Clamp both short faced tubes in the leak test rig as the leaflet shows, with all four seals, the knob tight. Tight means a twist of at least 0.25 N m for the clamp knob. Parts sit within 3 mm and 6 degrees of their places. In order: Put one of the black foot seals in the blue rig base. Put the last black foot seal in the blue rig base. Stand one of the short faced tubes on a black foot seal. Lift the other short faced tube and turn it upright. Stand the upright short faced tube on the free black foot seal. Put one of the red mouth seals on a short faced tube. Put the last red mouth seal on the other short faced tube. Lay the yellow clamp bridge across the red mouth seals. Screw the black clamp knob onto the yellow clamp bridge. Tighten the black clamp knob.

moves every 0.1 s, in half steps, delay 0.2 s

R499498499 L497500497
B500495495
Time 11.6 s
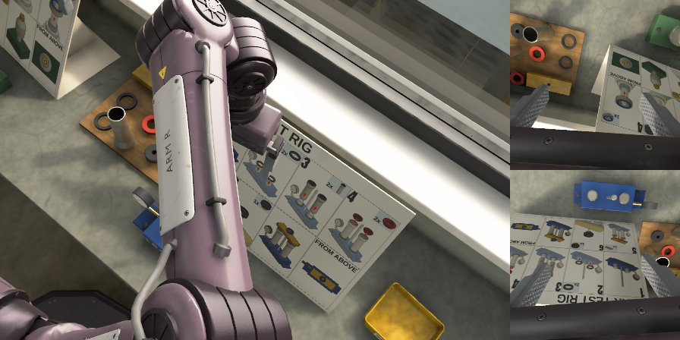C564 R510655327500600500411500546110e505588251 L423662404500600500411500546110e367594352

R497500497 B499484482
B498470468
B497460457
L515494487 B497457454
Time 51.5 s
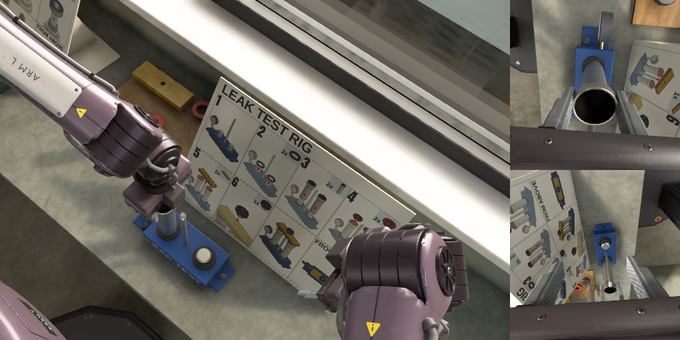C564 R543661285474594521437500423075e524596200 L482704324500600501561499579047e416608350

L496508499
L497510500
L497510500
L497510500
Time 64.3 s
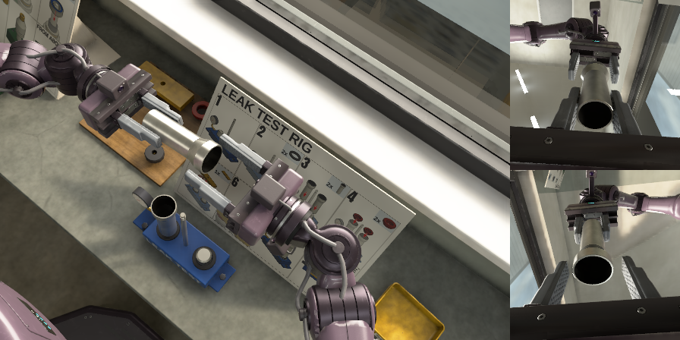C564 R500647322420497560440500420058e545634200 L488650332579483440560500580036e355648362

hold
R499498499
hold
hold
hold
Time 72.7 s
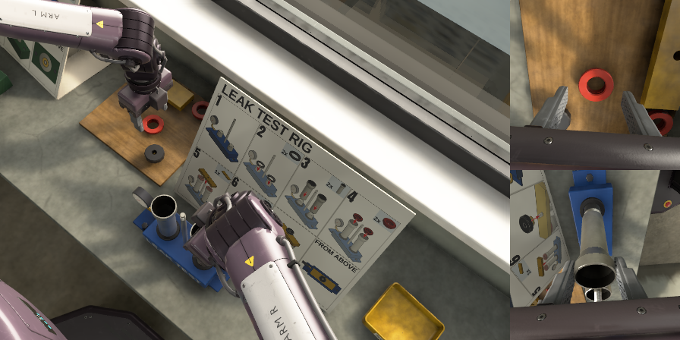C564 R500700310472594521440500420046e537603226 L467729387500600500561500579065e401629365

hold
hold
R497500497
R497502497
R499506499
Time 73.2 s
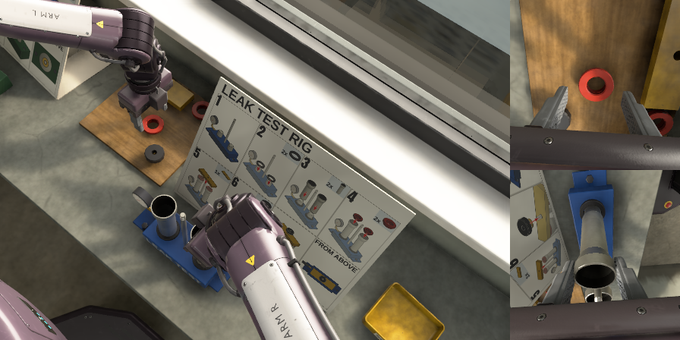C564 R500702310472594521440500420046e537604227 L467729387500600500561500579065e401629365

R499508499
R499508499e510516507
R499508499
R499510499e511518506
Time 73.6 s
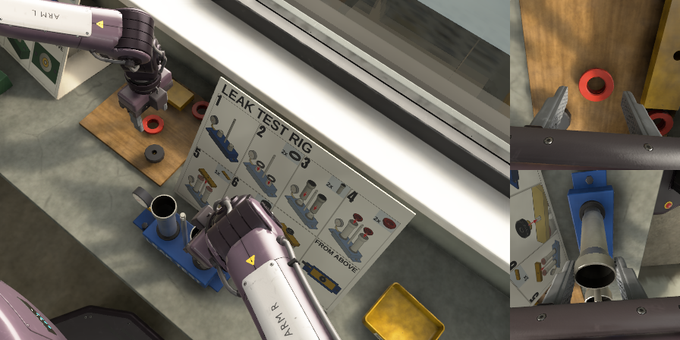C564 R500703310472594521440500420046e537604227 L467729387500600500561500579065e401629365

R499510499
R499508499
R499504499
R499502499
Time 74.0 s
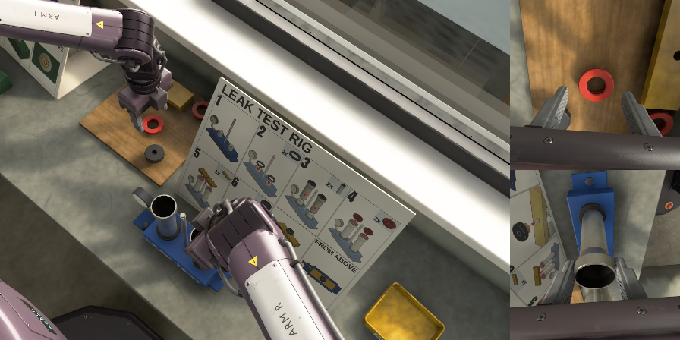C564 R500706310472594521440500420046e540608228 L467729387500600500561500579065e401629365

hold
R499500499
hold
hold
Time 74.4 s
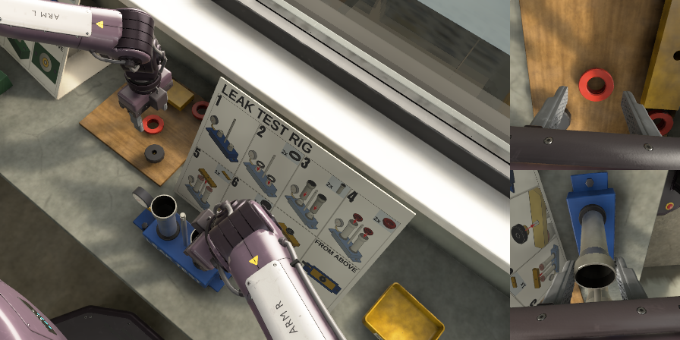C564 R500707310472594521440500420046e540608229 L467729387500600500561500579065e401629365

hold
R499498499500500500518
hold
hold
hold
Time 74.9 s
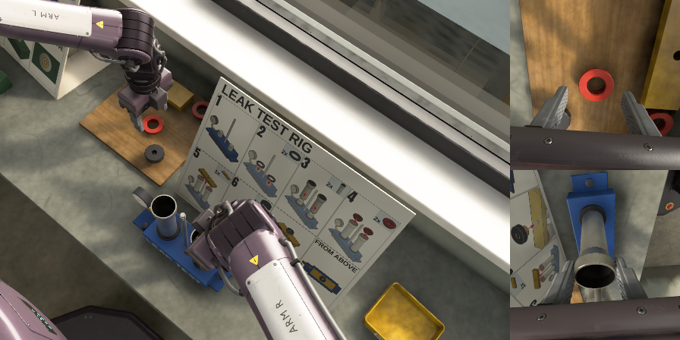C564 R500707310472594521440500420046e540608229 L467729387500600500561500579065e401629365

hold
R500500497
hold
hold
hold
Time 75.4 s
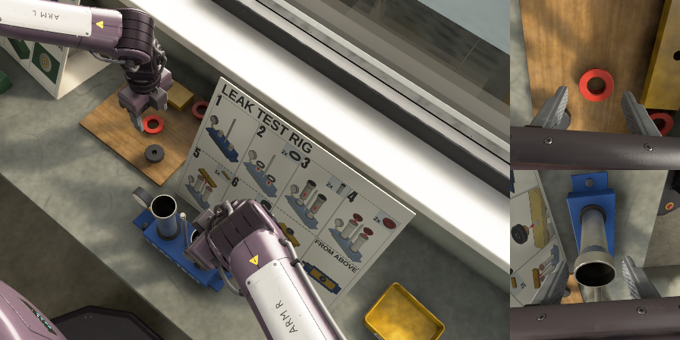C564 R500707310472594521440500420064e540608229 L467729387500600500561500579065e401629365

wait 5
R501486496 L499504499
R506474491 L500510500
R513460487 L499516501
R520452483501500501500e501500459 L499522501
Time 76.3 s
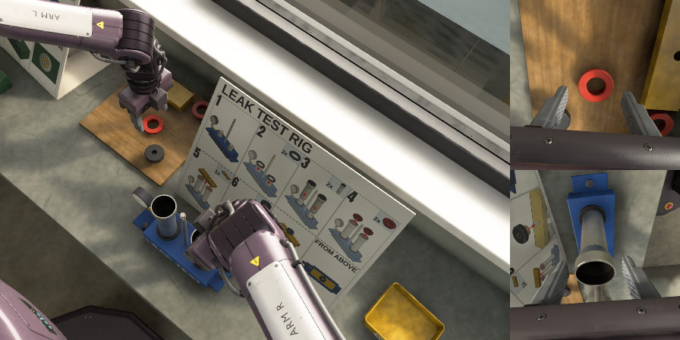C564 R501705310472594521440500420064e540608228 L467730387500600500561500579065e401629365

R530446476503500503500 L500524500
R538446467504500504500 L500524500
R549452462506500508500 L500518500
R558460456507500510500 L499512499
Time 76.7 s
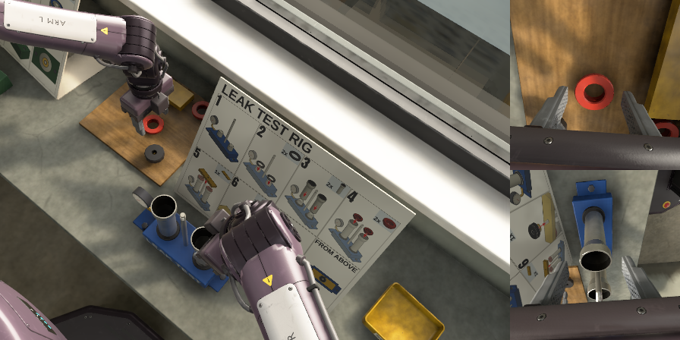C564 R506695305471593523439501420064e539608218 L467735388500600500561500579065e403632365

R561464453509500511500 L499506499e504516501
R561464453509502511500
R562466454509502511500
R561468456509500511500
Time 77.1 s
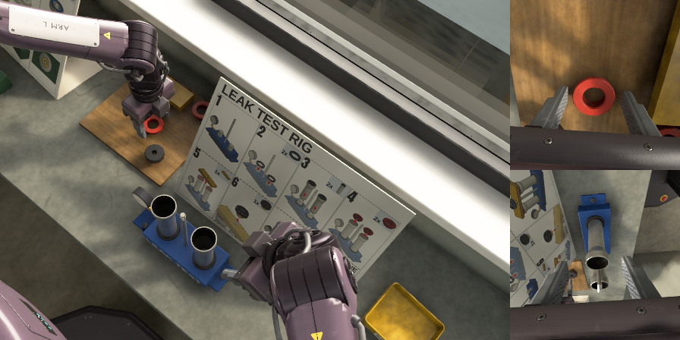C564 R519686296463588529439501421064e539616200 L468737388500600500561500579065e403634366

R554472460507500510500
R545476466506500508500
R532482473503500506500
R521488482501502504500e497490497
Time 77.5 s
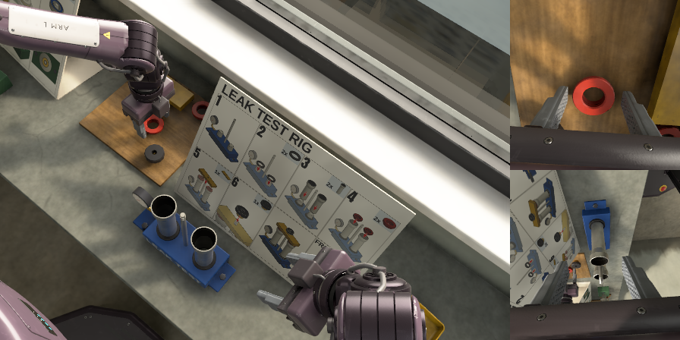C564 R531680287456583535438501421064e538626189 L468737388500600500561500579065e403635366

R510492490
hold
R497500497
hold
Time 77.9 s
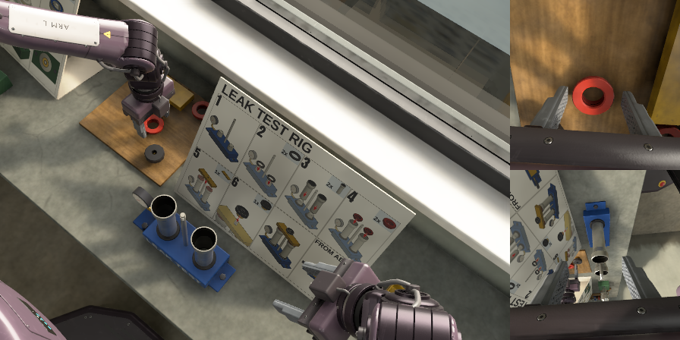C564 R536677284454581537438500422064e537627187 L468737388500600500561500579065e403634366

hold
hold
R496498499
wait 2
R496500499 L496500499500500500460
L494500497500500500460
L496500499500500500460
R496498499
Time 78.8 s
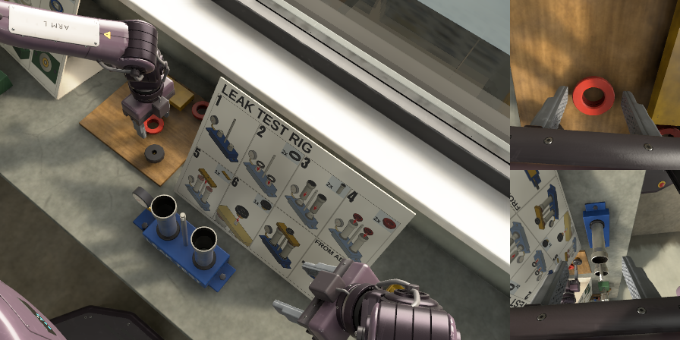C564 R536678284454581537438500422064e537627187 L468737388500600500561500579065e403634366

hold
L497500497500500500460
L497498497500500500490
L496498499500500500490
